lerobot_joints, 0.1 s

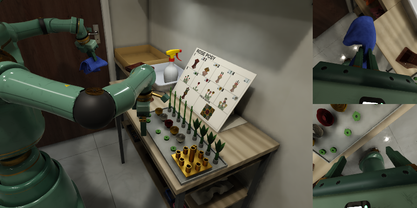R joints 91 61 -92 102 -126 98 -133, 485 -333 894, 1 0 -100, -57 -82 0, 110. L joints 96 47 -82 120 112 -125 144, 494 229 1001, 33 19 -92, 52 -85 1, 11. Torso joints 293. Base. Camera 151 -880 1393, 49 69 -53, 82 -58 1
{"right_j1.pos": 90.8, "right_j2.pos": 61.0, "right_j3.pos": -91.9, "right_j4.pos": 102.4, "right_j5.pos": -126.4, "right_j6.pos": 98.4, "right_j7.pos": -133.2, "right_grip.pos": 100, "left_j1.pos": 95.6, "left_j2.pos": 47.5, "left_j3.pos": -81.7, "left_j4.pos": 119.6, "left_j5.pos": 112.3, "left_j6.pos": -125.1, "left_j7.pos": 144.3, "left_grip.pos": 10, "t1.pos": 293.4, "forward.pos": 0.0, "left.pos": 0.0, "turn_left.pos": 0.0}

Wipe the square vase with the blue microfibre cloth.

{"right_j1.pos": 90.8, "right_j2.pos": 60.8, "right_j3.pos": -91.9, "right_j4.pos": 102.2, "right_j5.pos": -126.4, "right_j6.pos": 98.4, "right_j7.pos": -133.2, "right_grip.pos": 100, "left_j1.pos": 95.5, "left_j2.pos": 47.5, "left_j3.pos": -81.7, "left_j4.pos": 119.4, "left_j5.pos": 112.2, "left_j6.pos": -125.0, "left_j7.pos": 144.2, "left_grip.pos": 6, "t1.pos": 293.4, "forward.pos": -8.1, "left.pos": -21.9, "turn_left.pos": 2.4}
